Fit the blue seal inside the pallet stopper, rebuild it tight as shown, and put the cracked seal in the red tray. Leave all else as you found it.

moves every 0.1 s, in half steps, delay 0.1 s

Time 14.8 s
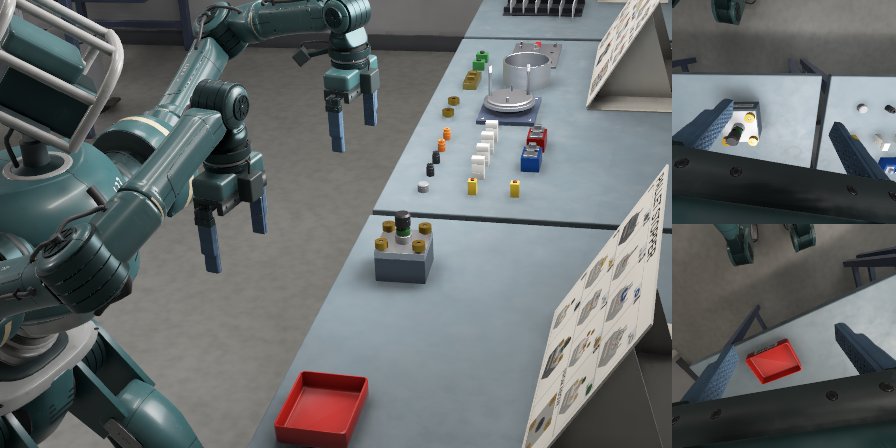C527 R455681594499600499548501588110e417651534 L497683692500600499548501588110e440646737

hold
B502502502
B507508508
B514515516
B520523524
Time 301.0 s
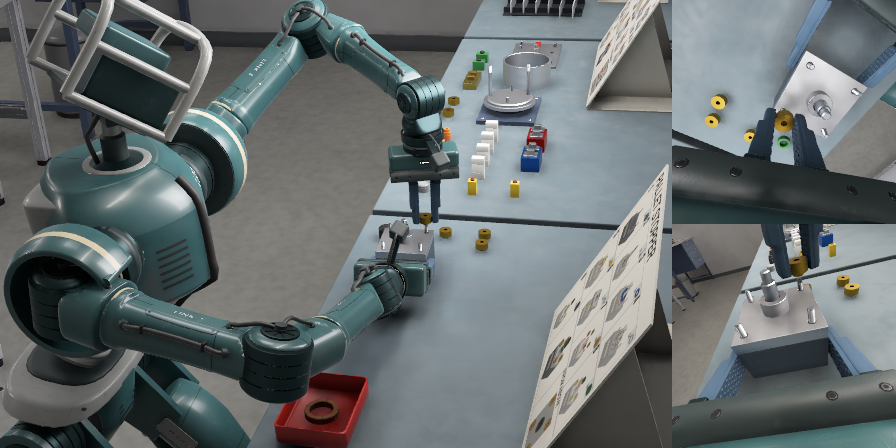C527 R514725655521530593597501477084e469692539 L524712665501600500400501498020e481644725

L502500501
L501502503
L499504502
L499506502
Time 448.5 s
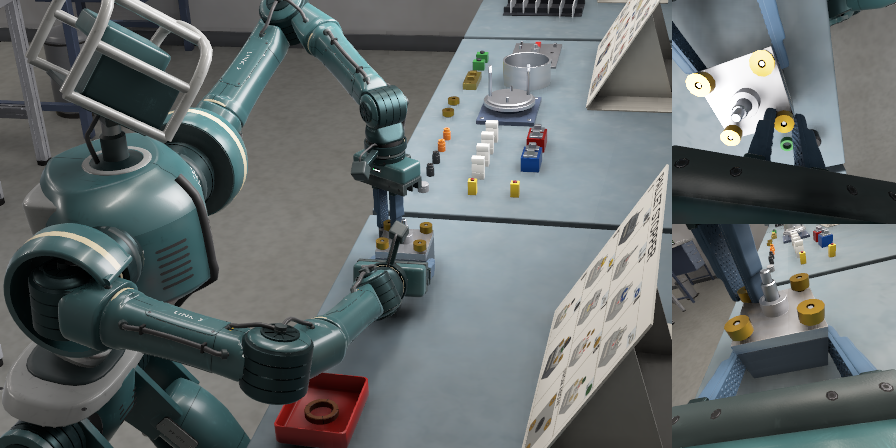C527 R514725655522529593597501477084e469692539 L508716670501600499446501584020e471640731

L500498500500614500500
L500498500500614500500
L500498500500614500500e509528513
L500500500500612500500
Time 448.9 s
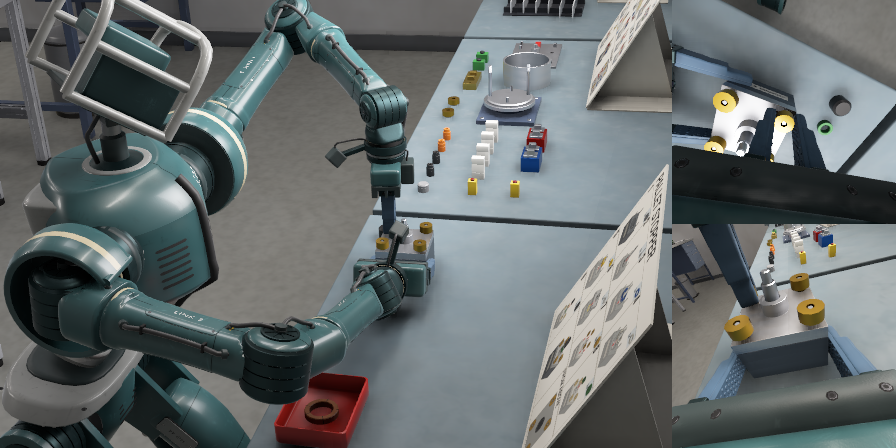C527 R514725655522529593597501477084e469692539 L509716670500600499530501595020e473646734

L500500500500612500500
L500500500500616500500
L500500500500616500500
L500500500500614500500
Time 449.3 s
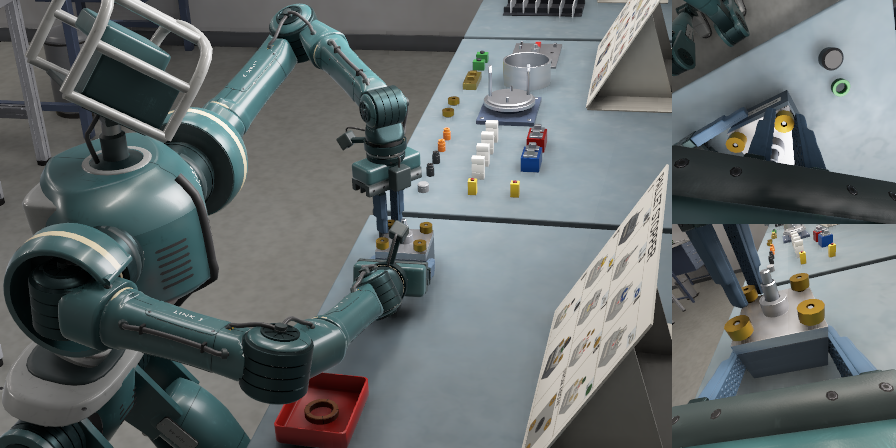C527 R514725655522529593597501477084e469692539 L510716670499600499592501538020e474650735

L500498500500612500500e506518505
L500500500500616500500
L500500500500616500500
L500500500500614500500
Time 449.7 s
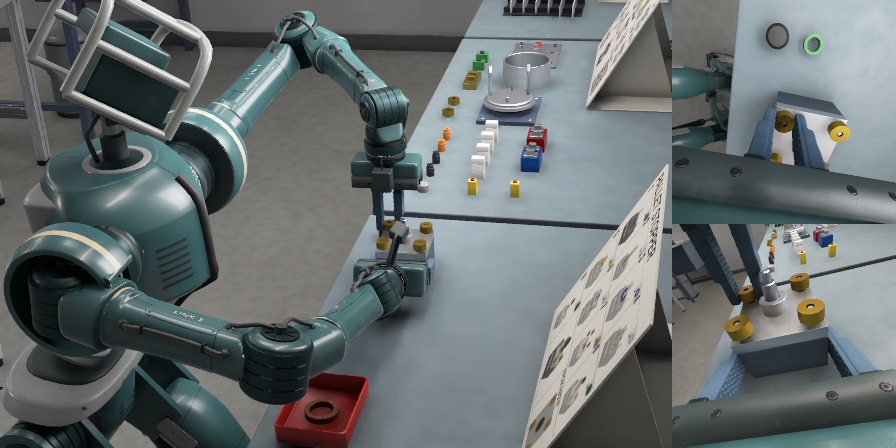C527 R514725655522529593597501477084e469692539 L510716670499600500589501454020e475653736

L500500500500614500500e503516504
L500500500500614500500
L500500500500616500500
L500500500500614500500
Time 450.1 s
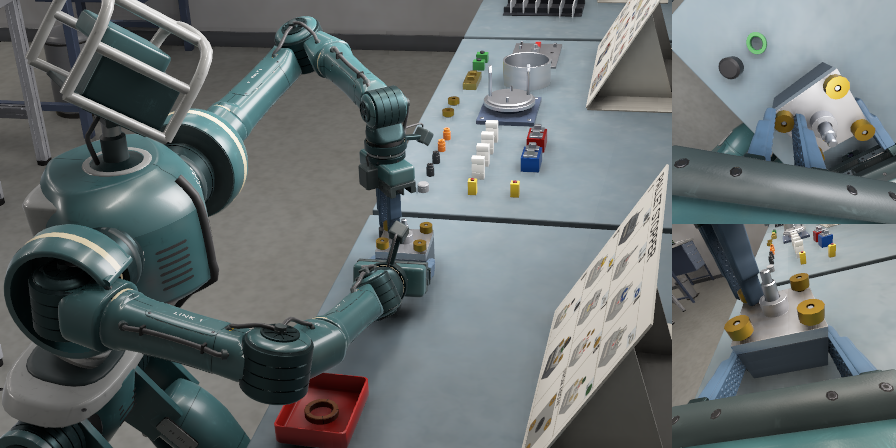C527 R514725655522529593597501477084e469692539 L510717669499600501522501403020e476656737

L500500500500610500500e505512503
L500500500500590500500
L500500500500564500500
L500500500500534500500
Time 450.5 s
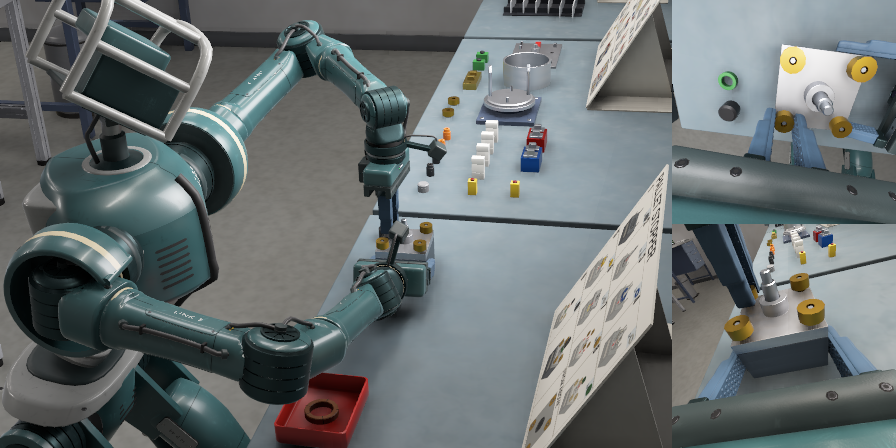C527 R514725655522529593597501477084e469692539 L510717669500600501456501410020e477657737

L500500500500512500500
hold
hold
L500500500500500500514
L500500500500500500508
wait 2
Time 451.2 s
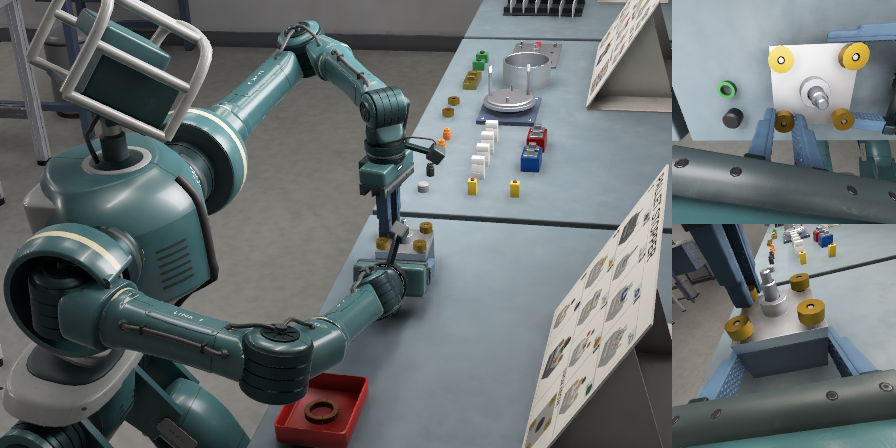C527 R514725655522529593597501477084e469692539 L510717669500600501451501413020e477657737

hold
hold
L500500500500496500500
L500500500500474500500
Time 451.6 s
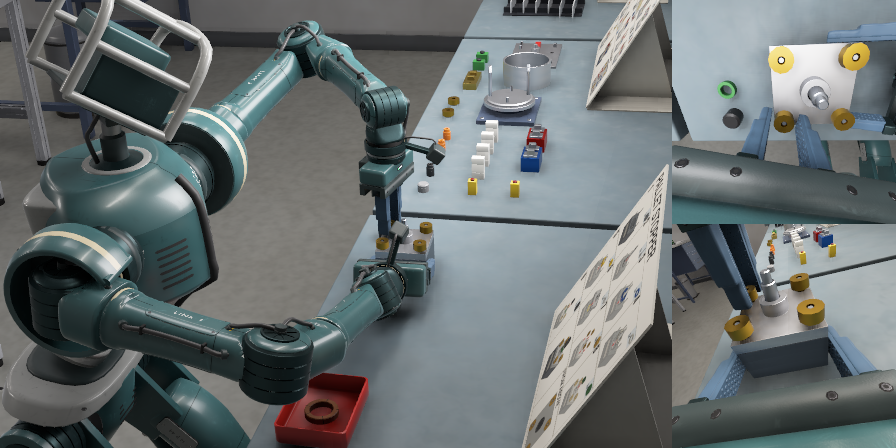C527 R514725655522529593597501477084e469692539 L510717669500600501451501413028e477657737

L500500500500450500500
L498500499500420500500
L498498499500398500500e498496499
L500500500500388500500
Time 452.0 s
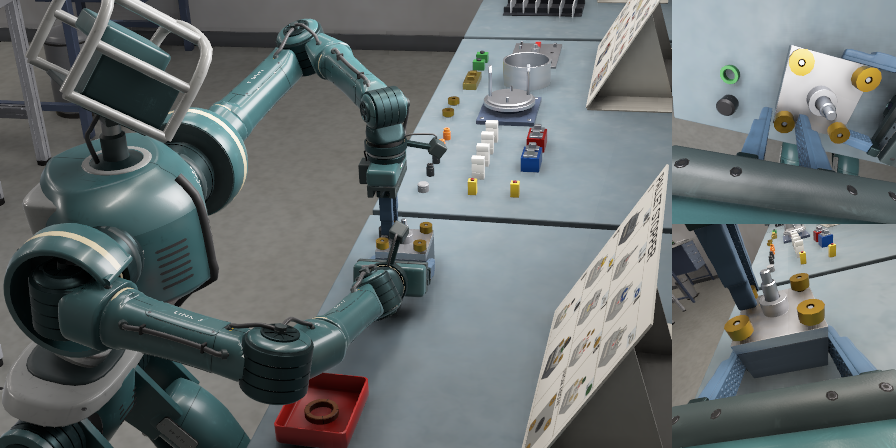C527 R514725655521529593597501477084e469692539 L510717669500600501497501400028e476656737

L500500500500386500500
L500498500500386500500
L500500500500386500500e499492497
L500500500500386500500
